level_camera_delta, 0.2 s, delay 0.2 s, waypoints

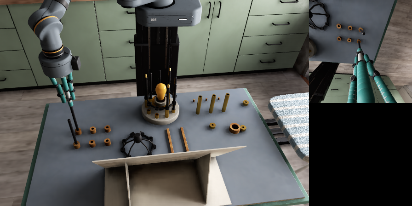R -310 664 715, 1 100 1, -52 1 -86, 24. Base. Camera 863, 0 69 72, 100 -1 0

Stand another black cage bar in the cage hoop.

R499505499499499501500 B500500500
